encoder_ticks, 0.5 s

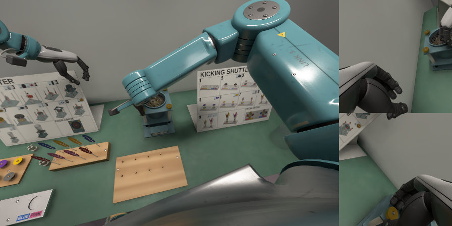R joints 112 15 -110 112 57 -75 103, 485 -8 156, 0 0 -100, 100 5 0, 31, tips 15 24 124, 21 70 125, 4 70 125. L joints 83 29 -45 68 77 -84 -24, 634 189 253, 0 0 -100, -59 80 0, 19, tips 15 -30 125, 21 -64 126, 4 -64 125. Torso joints 269. Base. Head -19 53. Camera 154 -24 535, 57 -20 -80, -33 -95 0
3320,2218,796,3321,2696,1196,3218,31,15,24,124,21,70,125,4,70,125,2996,2382,1539,2825,2921,1094,1770,19,15,-30,125,21,-64,126,4,-64,125,269,0,0,2048,1832,2649

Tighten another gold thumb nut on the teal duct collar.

3327,2320,774,3331,2711,1456,2848,31,15,24,124,21,70,125,4,69,125,2991,2380,1537,2819,2920,1099,1764,19,15,-30,125,21,-65,126,4,-64,125,272,0,0,2048,1834,2648
